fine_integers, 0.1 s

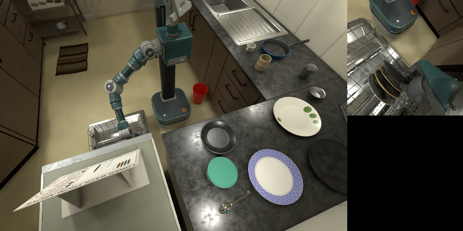R 420 -455 506, 10 -42 -90, -19 88 -43, 0, tips 15 37 123, 21 50 124, 5 47 124, -13 47 122, -28 48 109. Base. Camera 926 -296 1729, -45 16 -88, 32 95 1
41987,-45472,50575,-3284,29959,-6815,0,1534,3711,12303,2105,5005,12432,462,4700,12432,-1292,4734,12195,-2781,4804,10885,0,0,0

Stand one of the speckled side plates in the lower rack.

42059,-45540,48191,-3300,29902,-6859,0,1127,6991,10577,1801,2542,10901,519,3442,11574,-1207,4411,12038,-2740,4742,10861,1,-1,0
